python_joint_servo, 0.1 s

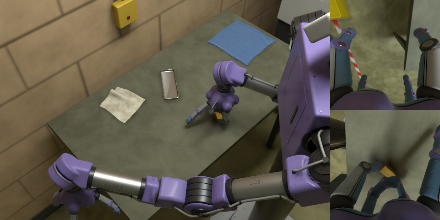R joints -26 0 139 65 -150 131, 284 -248 25, -1 4 -100, 38 -92 -4, 46, tips 0 -21 183, 146 0 157, 0 45 184, 26 0 113. L joints 49 0 55 48 -131 138, 736 258 92, 0 0 -100, 0 -100 0, 195, tips 0 110 179, 110 0 179, 0 -110 179, -110 0 179. Camera 365 681 1244, 11 -61 -79, -99 -14 -3
right.servo_j([-0.447, 0.006, 2.420, 1.133, -2.625, 2.288])
right.gripper.move(0.046)
right.move_thumb(0.000, -0.021, 0.183)
right.move_index(0.146, 0.000, 0.157)
right.move_middle(0.000, 0.045, 0.184)
right.move_ring(0.026, 0.000, 0.113)
left.servo_j([0.851, 0.000, 0.963, 0.830, -2.284, 2.401])
left.gripper.move(0.195)
left.move_thumb(0.000, 0.110, 0.179)
left.move_index(0.110, 0.000, 0.179)
left.move_middle(0.000, -0.110, 0.179)
left.move_ring(-0.110, 0.000, 0.179)

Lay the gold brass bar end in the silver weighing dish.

right.servo_j([-0.448, 0.010, 2.417, 1.130, -2.619, 2.285])
right.gripper.move(0.031)
right.move_thumb(0.000, -0.006, 0.175)
right.move_index(0.146, 0.000, 0.158)
right.move_middle(0.000, 0.029, 0.180)
left.servo_j([0.851, 0.000, 0.962, 0.829, -2.283, 2.400])
